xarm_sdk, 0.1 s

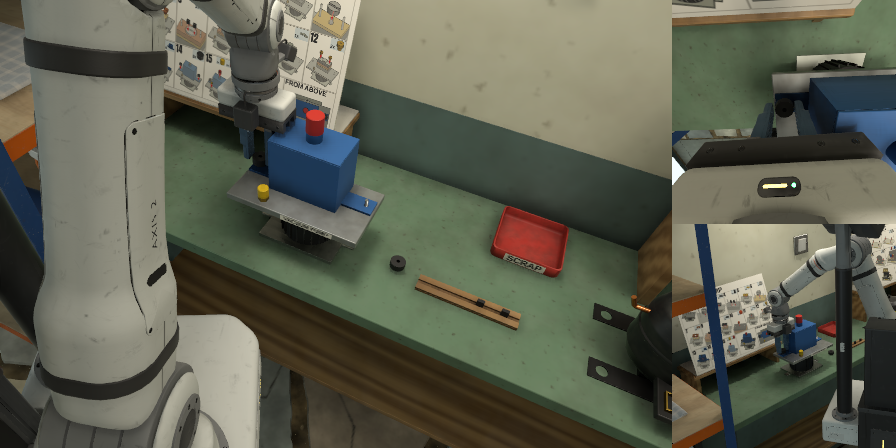R 166 459 131, 0 0 -100, 89 -45 0, 30. Base. Camera 206 -188 648, 11 68 -72, 99 -8 8
arm.set_servo_cartesian([166.3, 459.1, 130.7, 180.0, -0.2, 63.4])
arm.set_gripper_position(228)
base.move(0.0, 0.0, 0.0)

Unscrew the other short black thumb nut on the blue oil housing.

arm.set_servo_cartesian([166.1, 459.3, 130.5, 180.0, -0.2, 63.1])
arm.set_gripper_position(296)
base.move(0.1, 0.0, 0.0)
